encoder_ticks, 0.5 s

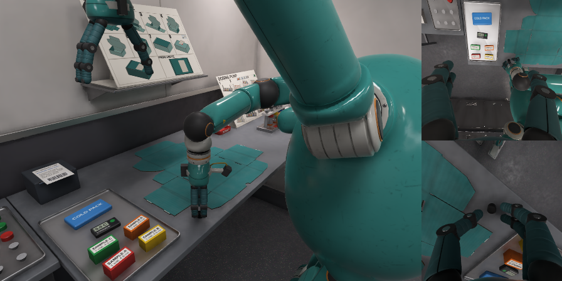R joints 97 -14 -77 61 -98 85 143, 296 250 32, 1 -1 -100, -65 76 -2, 30, tips 0 -24 146, 12 23 147, -12 23 146. L joints -14 145 28 79 -39 95 -78, 396 378 397, 1 1 -100, 0 -100 -1, 126, tips 0 75 145, 12 -74 147, -12 -74 147. Torso joints 487. Base. Camera -76 670 461, 58 -72 -38, -78 -62 0
3148,1894,1172,2741,936,3016,3673,30,0,-24,146,12,23,147,-12,23,146,1892,3700,2362,2950,1605,3125,1158,126,0,75,145,12,-74,147,-12,-74,147,487,0,0,2048

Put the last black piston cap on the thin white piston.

3134,1888,1158,2732,928,3002,3668,15,0,-16,146,12,13,147,-12,17,146,1892,3701,2362,2950,1605,3125,1158,126,0,75,145,12,-74,147,-12,-74,147,487,0,0,2048
